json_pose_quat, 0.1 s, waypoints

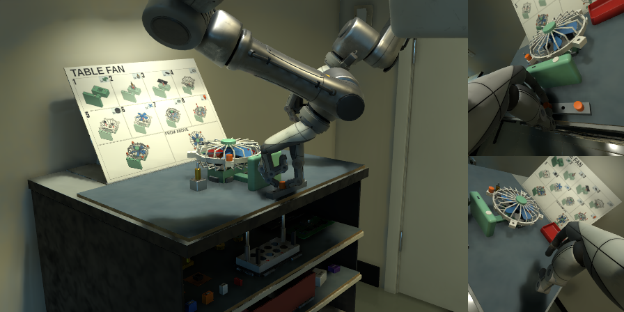R 563 -232 118, 0 0 -100, 84 54 0, 16, tips 16 28 122, 18 73 124, 7 47 80, -11 44 71. L 453 -31 25, 0 0 -100, -79 -61 0, 4, tips 17 -36 122, 19 -64 124, 7 -49 68, -11 -46 60. Camera -245 675 346, 75 -62 -25, -64 -77 -2
{"right": {"position": [0.563, -0.232, 0.118], "rotation": [0.001, 0.482, 0.876, 0.000], "gripper": 0.016, "thumb": [0.016, 0.028, 0.122], "index": [0.018, 0.073, 0.124], "middle": [0.007, 0.047, 0.080], "ring": [-0.011, 0.044, 0.071]}, "left": {"position": [0.453, -0.031, 0.025], "rotation": [0.000, -0.897, 0.442, 0.000], "gripper": 0.004, "thumb": [0.017, -0.036, 0.122], "index": [0.019, -0.064, 0.124], "middle": [0.007, -0.049, 0.068], "ring": [-0.011, -0.046, 0.060]}}

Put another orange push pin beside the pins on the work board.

{"right": {"position": [0.563, -0.233, 0.118], "gripper": 0.017, "thumb": [0.016, 0.027, 0.122]}, "left": {"position": [0.453, -0.031, 0.031], "rotation": [0.000, -0.895, 0.445, 0.000], "gripper": 0.009, "thumb": [0.017, -0.031, 0.122], "index": [0.018, -0.069, 0.124], "middle": [0.007, -0.049, 0.069], "ring": [-0.011, -0.046, 0.061]}}
